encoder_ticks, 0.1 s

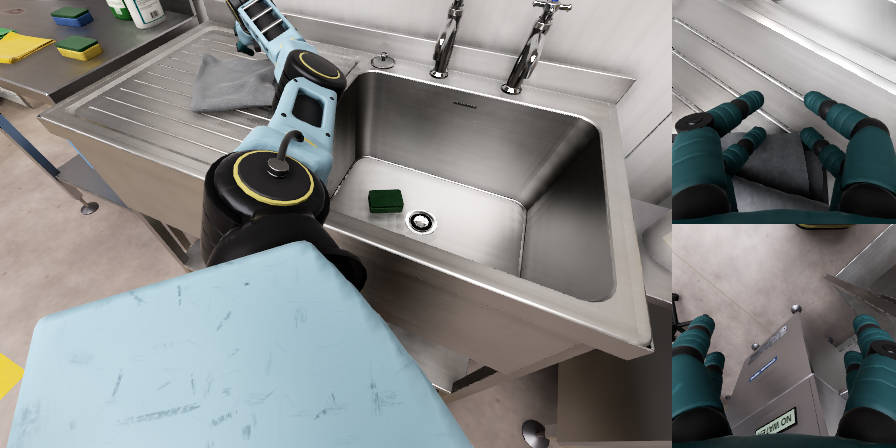R joints 144 54 -126 109 -59 91 136, 418 -242 1033, 0 0 -100, 0 100 0, 112, tips 19 -66 131, 19 66 131, -19 66 131, -19 -66 131. L joints 68 58 84 45 135 53 -117, 180 951 942, 12 75 -65, 98 -18 -2, 32, tips 19 24 131, 19 -24 131, -19 -24 131, -19 24 131. Torso joints 608. Camera 77 71 1299, 20 56 -80, 94 -34 0
3692,2663,616,3294,1377,3088,3595,112,19,-66,131,19,66,131,-19,66,131,-19,-66,131,2827,2711,3008,2562,3579,2648,720,32,19,24,131,19,-24,131,-19,-24,131,-19,24,131,608

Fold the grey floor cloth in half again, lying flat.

3692,2663,616,3293,1377,3088,3595,112,19,-66,131,19,66,131,-19,66,131,-19,-66,131,2820,2705,3020,2567,3580,2643,714,32,19,25,131,19,-25,131,-19,-25,131,-19,24,131,608
